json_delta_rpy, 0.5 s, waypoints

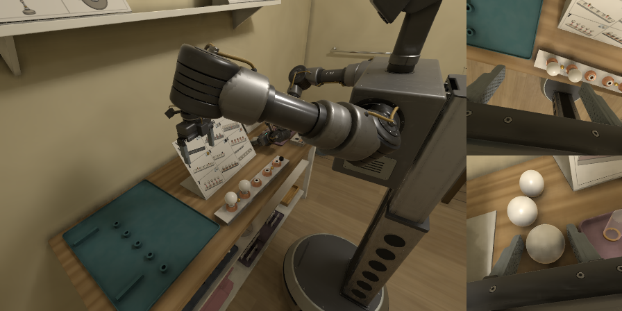R 632 -193 29, 87 -11 -49, -12 -99 0, 65. L 521 360 323, 0 0 -100, 0 -100 0, 110. Base. Camera 65 755 722, 50 -63 -59, -81 -58 -7

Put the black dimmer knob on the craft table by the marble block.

{"right": {"position": {"x": -25.2, "y": 2.0, "z": 46.2}, "rotation": {"roll": 1.7, "pitch": 14.5, "yaw": 1.5}, "grip": 0.58}, "left": {"position": {"x": -0.2, "y": 0.0, "z": 0.1}}}
